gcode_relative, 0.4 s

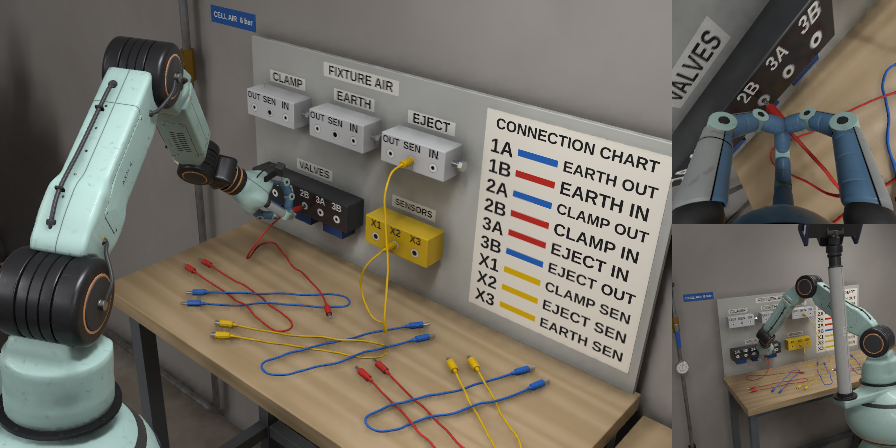R 625 245 134, 75 -23 -62, -67 -23 -71, 1, tips 0 -7 131, 7 4 132, -10 4 132. Base. Camera -397 -860 880, 64 61 -46, 69 -72 0

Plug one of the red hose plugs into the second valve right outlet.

G91 G1 X5.4 Y0.4 Z-1.4 A0.0 B0.0 C0.0 S0.0
